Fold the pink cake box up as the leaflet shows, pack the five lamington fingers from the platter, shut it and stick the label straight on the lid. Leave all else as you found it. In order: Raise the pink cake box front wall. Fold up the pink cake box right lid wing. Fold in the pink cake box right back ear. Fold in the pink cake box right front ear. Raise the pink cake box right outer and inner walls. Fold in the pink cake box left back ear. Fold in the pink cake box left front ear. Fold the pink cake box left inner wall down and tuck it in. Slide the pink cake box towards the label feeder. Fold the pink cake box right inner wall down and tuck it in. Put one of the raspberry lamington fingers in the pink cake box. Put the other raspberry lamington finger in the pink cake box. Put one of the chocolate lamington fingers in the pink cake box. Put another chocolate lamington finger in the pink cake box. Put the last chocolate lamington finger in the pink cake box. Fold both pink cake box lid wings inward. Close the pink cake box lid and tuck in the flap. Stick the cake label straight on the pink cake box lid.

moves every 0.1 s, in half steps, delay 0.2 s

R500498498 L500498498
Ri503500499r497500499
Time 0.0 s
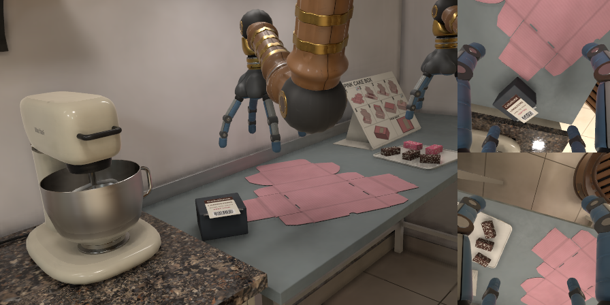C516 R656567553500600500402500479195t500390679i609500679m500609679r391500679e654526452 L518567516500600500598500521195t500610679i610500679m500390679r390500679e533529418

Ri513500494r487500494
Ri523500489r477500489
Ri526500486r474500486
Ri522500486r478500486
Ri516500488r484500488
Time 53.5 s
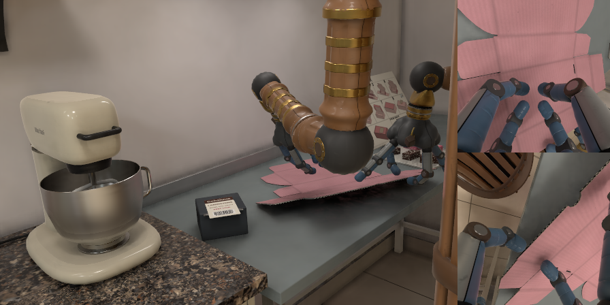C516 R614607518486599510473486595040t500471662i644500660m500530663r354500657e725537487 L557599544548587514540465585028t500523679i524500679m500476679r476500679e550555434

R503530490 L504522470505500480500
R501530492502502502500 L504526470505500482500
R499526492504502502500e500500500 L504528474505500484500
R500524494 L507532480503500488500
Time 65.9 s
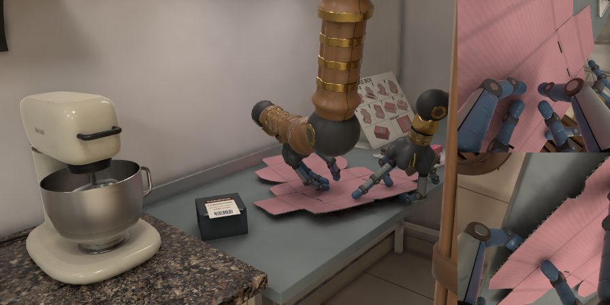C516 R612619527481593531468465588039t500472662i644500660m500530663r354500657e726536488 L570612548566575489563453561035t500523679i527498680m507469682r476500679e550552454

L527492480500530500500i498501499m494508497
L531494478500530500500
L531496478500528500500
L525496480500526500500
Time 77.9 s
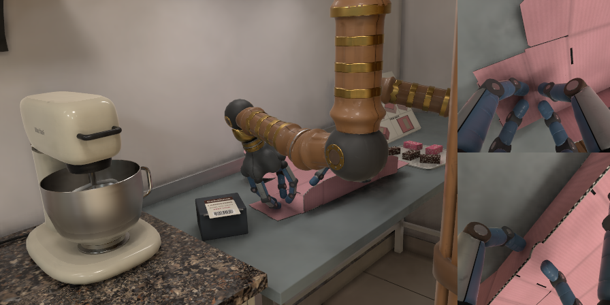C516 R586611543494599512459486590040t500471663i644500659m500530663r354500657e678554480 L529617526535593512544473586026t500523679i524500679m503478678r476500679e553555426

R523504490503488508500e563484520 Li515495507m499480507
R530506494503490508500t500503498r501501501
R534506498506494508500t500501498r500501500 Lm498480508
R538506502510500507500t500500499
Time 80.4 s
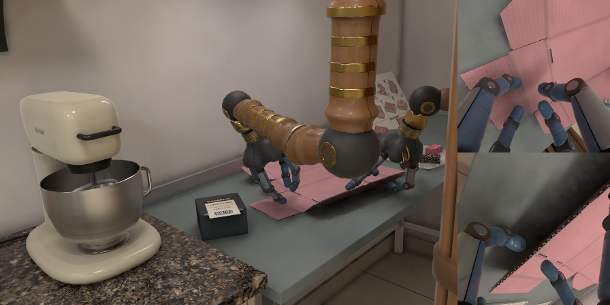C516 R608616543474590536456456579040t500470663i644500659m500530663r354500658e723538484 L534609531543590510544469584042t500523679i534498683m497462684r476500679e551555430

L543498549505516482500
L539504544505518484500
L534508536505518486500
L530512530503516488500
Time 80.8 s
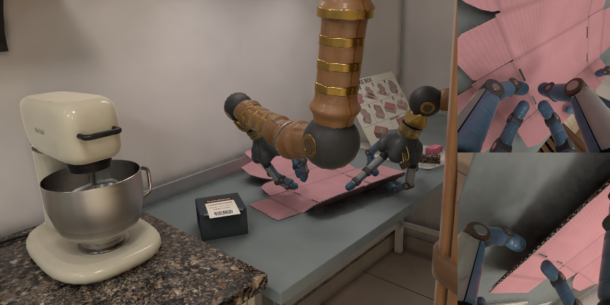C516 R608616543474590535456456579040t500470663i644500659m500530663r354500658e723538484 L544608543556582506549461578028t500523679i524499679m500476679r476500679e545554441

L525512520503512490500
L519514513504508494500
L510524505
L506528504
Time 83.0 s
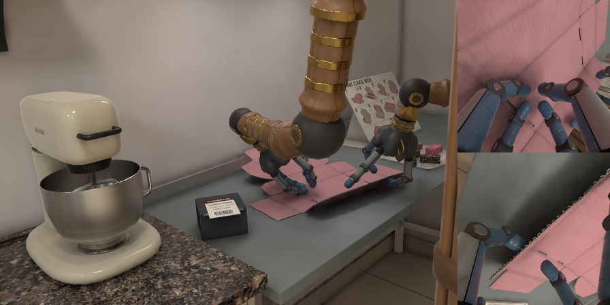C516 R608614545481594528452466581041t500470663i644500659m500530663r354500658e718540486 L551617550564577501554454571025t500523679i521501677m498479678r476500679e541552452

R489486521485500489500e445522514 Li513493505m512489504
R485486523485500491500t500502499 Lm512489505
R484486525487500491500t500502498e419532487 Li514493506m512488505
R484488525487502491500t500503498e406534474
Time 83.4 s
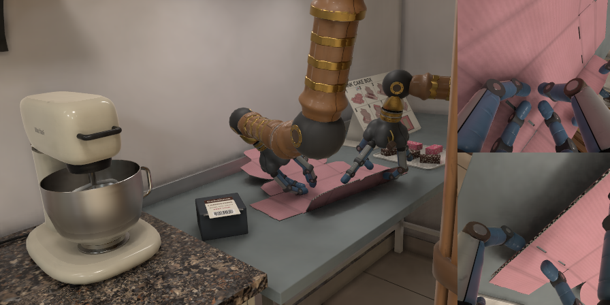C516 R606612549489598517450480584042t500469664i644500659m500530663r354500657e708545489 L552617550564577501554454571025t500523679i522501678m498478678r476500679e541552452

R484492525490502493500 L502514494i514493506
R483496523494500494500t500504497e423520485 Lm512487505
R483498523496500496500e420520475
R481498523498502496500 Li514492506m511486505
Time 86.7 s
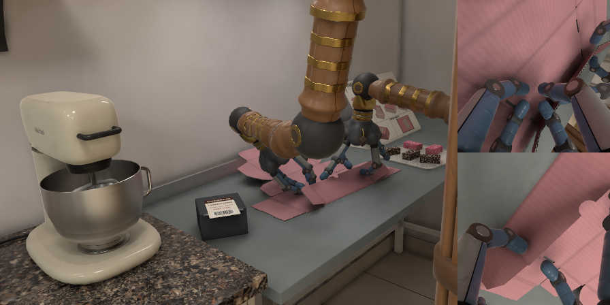C516 R596616567493599510449488585037t500473661i646500657m500530663r354500657e662555477 L551616550564577501554454570026t500523679i524500679m501478678r476500679e541552452

Ri502501498 Lm501478508
Ri499501501 Li513492504m500478508
Ri498501502 Lm500477508
Rt500486511i498500502
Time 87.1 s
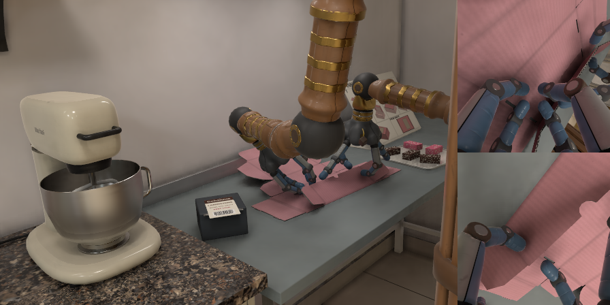C516 R596616567493599510449488585041t500469663i650500654m500530663r354500657e662555477 L551616550564577501554454570026t500523679i524500679m501477678r476500679e541552452

hold
Rt500487510i502500498
R498518504i502500498
R498512504504496500500t500488510 Lm500476508
R498504504504490500500t500489509 Li514493505
R498496502506486500500t500492507i501499499 Lm500476508
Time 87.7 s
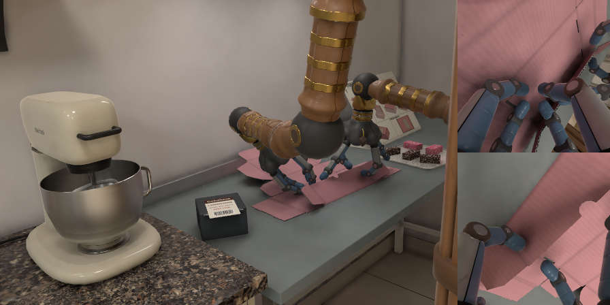C516 R596616567493599510449488585043t500468663i647500657m500530663r354500657e662555477 L551616550564577501554454570026t500523679i524499679m501477679r476500679e541552452

R506488496504488500500t500495505
R517482485500492498500t500499502i501497499
R525480476498496496500t500503499i501497499 Lm500475508
R528486470502498498500t500506497i500499500e579494519
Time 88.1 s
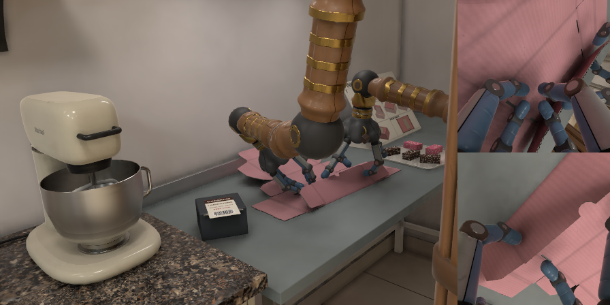C516 R596614567493599509443488581051t500460671i647502657m500530663r354500657e663555477 L551616551564577501554454570026t500523679i523499678m500477679r476500679e541552452

R530492468506498504500t500507495
R532498466508500507500t500507495 Li515494506
R530502466511500509500t500505496
R526508470513498509500t500504497
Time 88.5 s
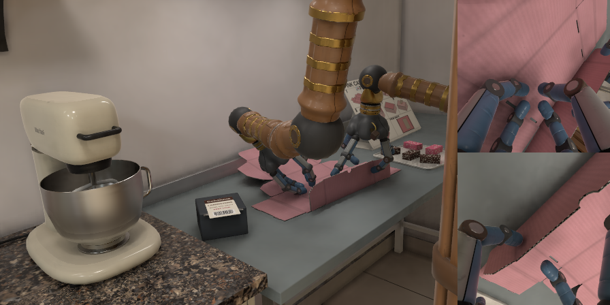C516 R601610561493599510441488580046t500464669i646499658m500530663r354500657e680553481 L551616551564577501554454570027t500523679i523499678m500477679r476500679e541552452

R523510477513498509500t500502498 Li515495505m501475507
R517508481509500509500t500501498i502500498
R511506487505500508500
Li515496505
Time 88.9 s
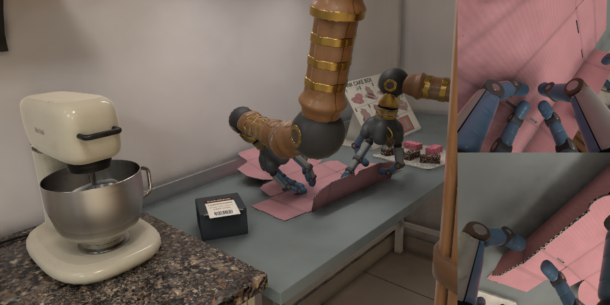C516 R607611555487597520442476578040t500470664i646500658m500530663r354500657e701548482 L551616551564577502554454570027t500523679i523499679m499476679r476500679e541552452

Ri501500499
hold
Li515497506
R502494494 L505510490i516497506m502476508
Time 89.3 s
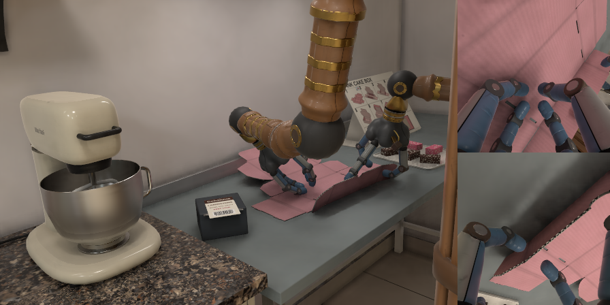C516 R608612554484596522443473578040t500470663i646500658m500530663r354500657e706547481 L551616551564577502554454571028t500523679i523499679m499476679r476500679e541552452

R507478486 L505492490
R511460479 L505476492
R513444479 L504466494502502500500i510499503m503484505
R513438487496502502500e506496500 L502464494506508500500t500501500i499501499m502492501
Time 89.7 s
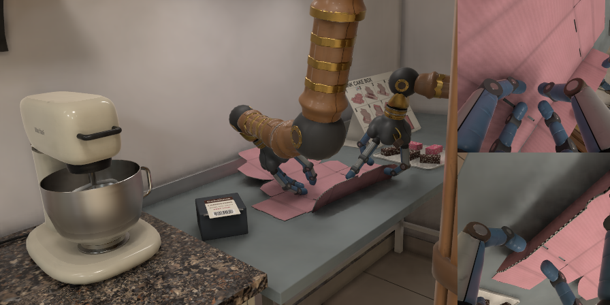C516 R609609552484596522443473578040t500470663i645500659m500530663r354500657e708546481 L552614550564577501554454571038t500523679i532497682m499466683r476500679e542552451

R508436507486506507500 L500470496512514501500i489503496m500512496
R504438530479510509500 L498476496516516503500t500502500i488503495m499518493r499500500
R501442546477512512500e420528505 L498480494518518503500t500501500m498518494
R501452552477514512500 L495482492518518501500t500501500m499510496
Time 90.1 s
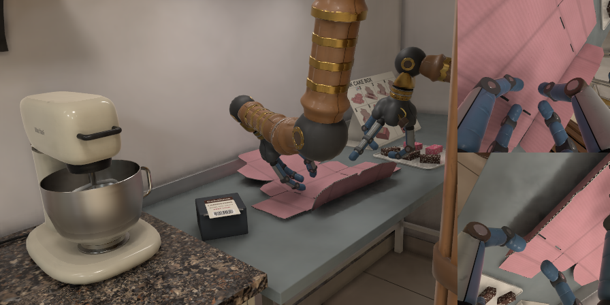C516 R611595552481597516447476581040t500470663i645500659m500530663r354500657e709546480 L552607549563578502559451564044t500524679i532498682m501460684r476500679e542552450

R503468550479516511500 L495484490516518501500r499500500
R505482542483518511500 L493484490518518503500t500501500r499500500
R506490538489522511500 L493486488518516503500
R508492536493524508500e432508498 L493486486516516503500t500501500i500501500r499500500
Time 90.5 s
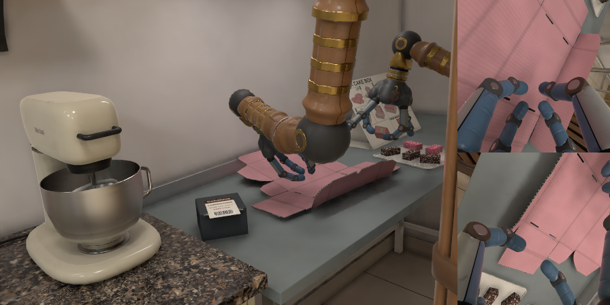C516 R611586563472596502458486590040t500470663i645500659m500530663r354500657e690552480 L551603548562579504568444548032t500525679i526500679m500474679r475500679e543553448

R508494532492522506500e446504503 L493488486514516503500r499500500
R504496526494518506500e464502508 L493492486512514501500
R506498526494520506500e495500516 L493492486514514501500t500501500i501500500m500499500r499500500
R512496531493522508500 L491490485516514503500r499500500
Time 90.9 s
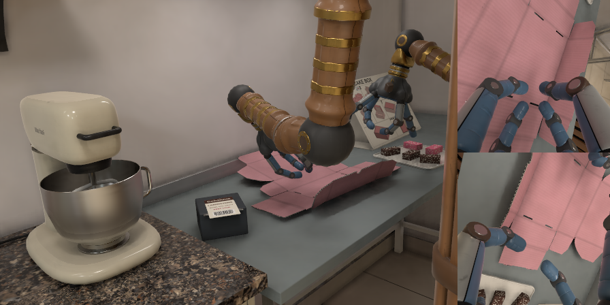C516 R613584571466594499474491596040t500470663i645500659m500530663r354500657e675554480 L549601546560579506574441532033t500526679i526500679m500474679r474500679e544553445

R514494535493524510500e550488537 L489492483516516503500t500501500r499500500
R514494537493526510500e557486538 L489492481516518503500i501500500m500499500r499500500
R516496537491526513500e552486533 L487492479518518503500t500501500i501500500m500499500r499500500
R514496535491524513500e546486529 L484494477518518503500r499500500
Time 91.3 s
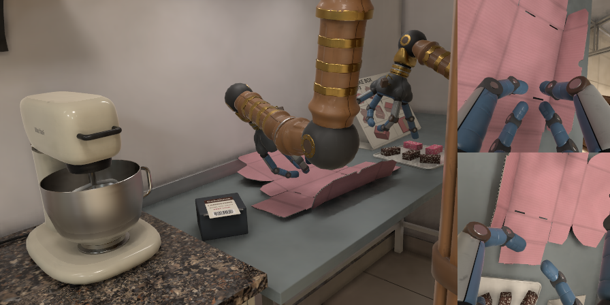C516 R615583578460592500491496600040t500470663i645500659m500530663r354500657e679553486 L547599543560580509578439516035t500527679i527500679m500473679r473500679e545554441

R514496533491524511500e544484527 L482496475516518503500t500501500i501500500m500499500r499500500
R514496533491524511500e544484525 L482496475516518503500r499500500
R516496535493526512500e541486521 L480496475518518503500t500501500i501500500m500499500r499500500
R518498535493526512500e539486518 L480496473518518503500r499500500
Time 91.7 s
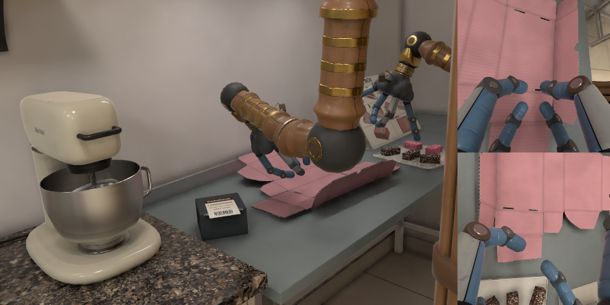C516 R617583586453588501510505599040t500470663i645500659m500530663r354500657e689550493 L543598538559580512581441496036t500528679i528500679m500472679r472500679e547554437

R520498531491524511500e535484516 L480498471516516503500t500501500i501500500m500499500r499500500
R518498527493522510500e535484514 L480500473514516501500r499500500
R513500521495518508500 L483500477512514501500
R511500517494514506500e512496505 L487498481510510501500
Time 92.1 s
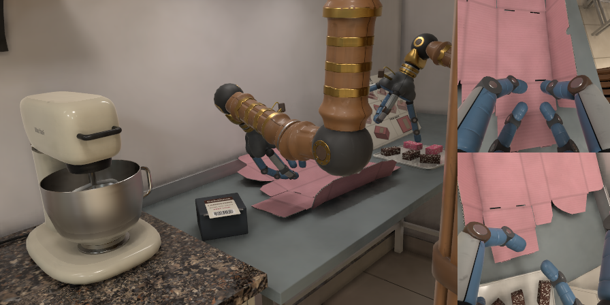C516 R621582594446584504528513595040t500470663i645500659m500530663r354500657e698546497 L539597532559579515580444478038t500529679i529500679m500471679r471500679e549555433

R505498510496510504500 L491498487506506502500
R502498502
hold
L500500498
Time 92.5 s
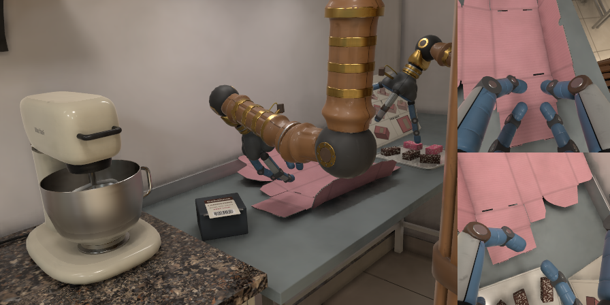C516 R623582598443582506536518591040t500470663i645500659m500530663r354500657e701545499 L537597529559579516579447469039t500529679i529500679m500471679r471500679e550555431

hold
Rt500497503i499500500m500503502r502500501
Rt500481513i491500507m500519512r510500508 L500500498502500500500
Rt500454519i479500514m500549519r522500515
Rt500435514i478500513m500569514r530500518
Rt500443504i478500510m500555504r527500514
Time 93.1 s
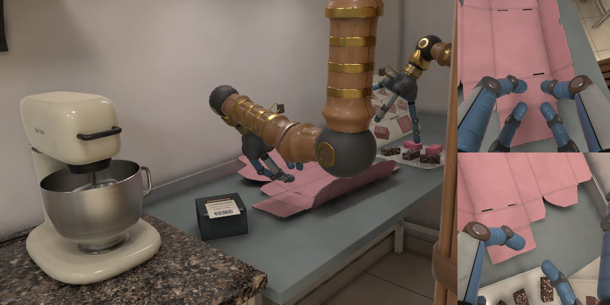C516 R623582598443582506536518591049t500465667i640500663m500534667r357500660e701545498 L537597529559579516579447469039t500529679i529500679m500471679r471500679e550555431

Rt500465498m500535497
Rt500484496m500516496
Rt500494498i498500500
Rt500496499m500504499
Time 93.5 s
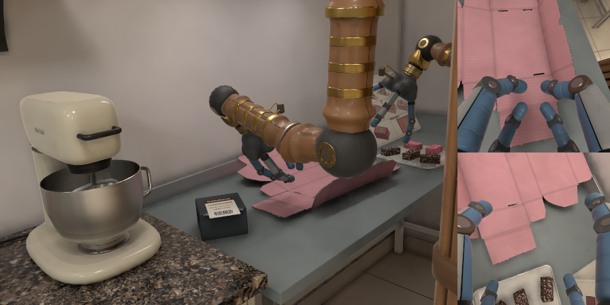C516 R623582598443582506536518591185t500397681i612500678m500601681r388500678e701545498 L537597529559579516579447469039t500529679i529500679m500471679r471500679e550555431

Rt500499500
hold
B501497504
B503488516
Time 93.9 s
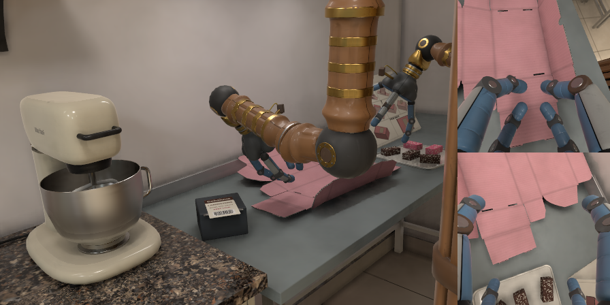C516 R623582598443582506536518591195t500389679i610500679m500610679r389500678e701545498 L537597529559579516579447469039t500529679i529500679m500471679r471500679e550555431

B505475532
B508463547
R510502503500500502500 B511454557
B513449564
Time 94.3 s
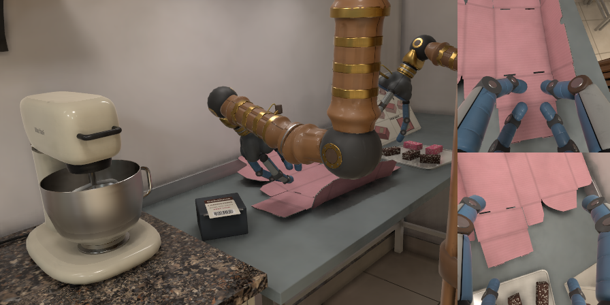C516 R618582600443582504532518593195t500390679i610500679m500610679r389500678e702545505 L535597528559578519580447473039t500529679i529500679m500471679r471500679e554555430

B513448567
B512451564
B511458556
B509467545
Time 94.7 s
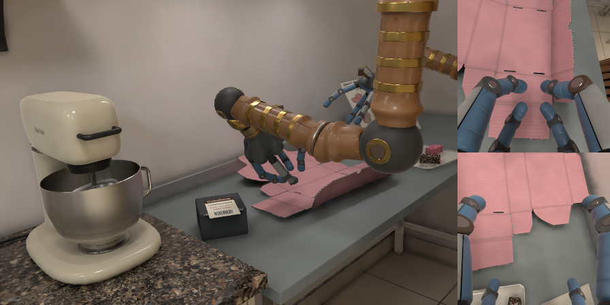C516 R605582612443582493513518597195t500390679i610500679m500610679r389500678e704545533 L537597525554579530584447489039t500529679i529500679m500471679r471500679e573555432

B505477530
B502490514
hold
hold
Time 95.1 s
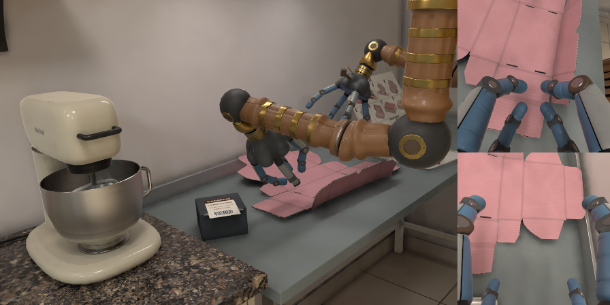C516 R592583617445582485500518598195t500390679i610500679m500610679r390500678e701545553 L537597522549579537585447500039t500529679i529500679m500471679r471500679e586555435

hold
hold
hold
hold
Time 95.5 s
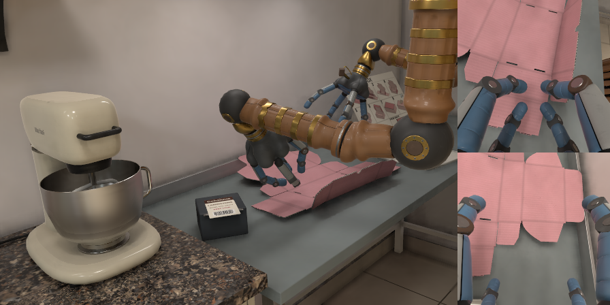C516 R590582616445582485499518598195t500390679i610500679m500610679r390500678e701545553 L536597521549579538585447501039t500529679i529500679m500471679r471500679e586555435

hold
L500498496
hold
Rt500502500i497500500m500497500r503500500 L500500496
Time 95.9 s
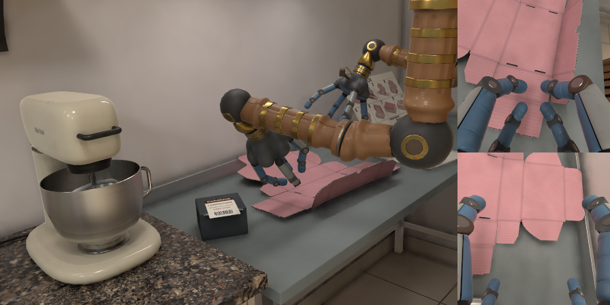C516 R591582617445582485499518598195t500390679i610500679m500610679r390500678e701545554 L537597522549579537585447501039t500529679i529500679m500471679r471500679e586555435

R500508500498502502500t500508500i491500500m500492500r509500500 L500508498502504502500
R502518504496504506500t500512500i487500500m500488500r513500500 L500516498506508504500
R502526506495506510500t500511500i488500500m500488500r512500500 L500526496510514503500
R501532508493508512500t500508500i488500500m500489500r512500500 L500532494512518505500
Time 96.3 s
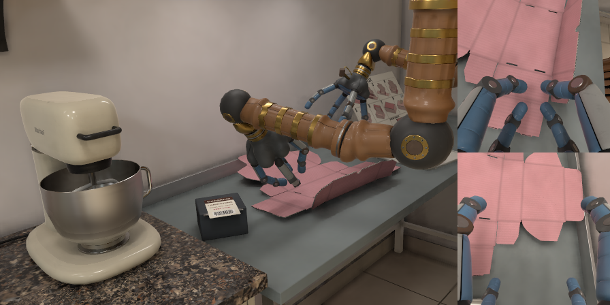C516 R591583617444581484500519598194t500393679i606500679m500606679r393500679e701545553 L537598521549579537585447499039t500529679i529500679m500471679r471500679e586555435

R501538508493510514500t500505500i488500500m500489500r512500500 L500536494512518505500
R501540510491512517500t500505500i488500500m500489500r512500500 L499536492512518505500
R501540512491512517500t500506500i488500500m500489500r512500500 L500530494510516505500
R499538512491510517500t500507500i488500500m500488500r513500500 L500522498508510505500
